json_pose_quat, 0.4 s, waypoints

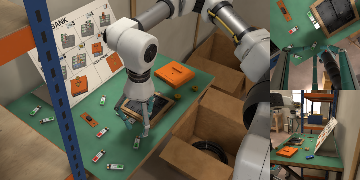R 390 -57 924, 0 0 -100, -93 -37 0, 42, tips 0 -27 200, 23 14 199, -24 13 199. Camera 94 429 1582, 40 -63 -66, -85 -53 -1
{"arm": {"position": [0.390, -0.057, 0.924], "rotation": [0.001, -0.829, 0.560, 0.001], "gripper": 0.042, "thumb": [0.000, -0.027, 0.200], "index": [0.023, 0.014, 0.199], "middle": [-0.024, 0.013, 0.199]}}

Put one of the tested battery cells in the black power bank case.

{"arm": {"position": [0.389, -0.052, 0.892], "thumb": [0.000, -0.028, 0.200], "index": [0.023, 0.014, 0.200], "middle": [-0.023, 0.013, 0.200]}}
